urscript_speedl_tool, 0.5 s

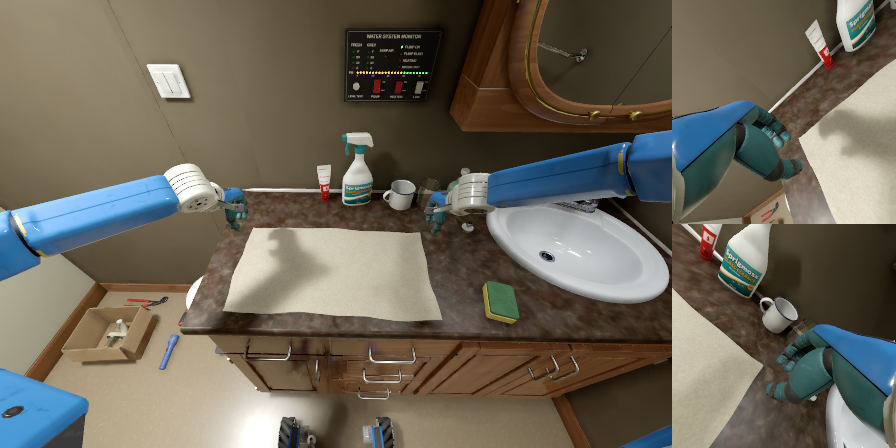R 279 527 512, 0 100 0, 5 0 100, 32, tips 15 23 125, 21 71 125, 4 70 125. L -263 496 492, 0 100 0, 0 0 -100, 33, tips 15 -23 124, 21 -71 125, 4 -70 125. Base. Head 0 46. Camera 1452, 0 72 70, 100 0 0

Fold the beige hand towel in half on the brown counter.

speedl(in_tool([0.033, 0.060, 0.078, -0.01, 0.00, -0.01]), a=5) # right
rq_move(169) # right
set_thumb([0.000, 0.000, 0.000]) # right
set_index([0.000, 0.000, 0.000]) # right
set_middle([0.000, 0.000, 0.000]) # right
speedl(in_tool([0.011, -0.121, 0.125, -0.01, 0.00, 0.07]), a=5) # left
rq_move(167) # left
set_thumb([0.000, 0.000, 0.000]) # left
set_index([0.000, 0.000, 0.000]) # left
set_middle([0.000, 0.000, 0.000]) # left
set_base([0.000, 0.000, 0.000])
set_head([0.00, 0.00])
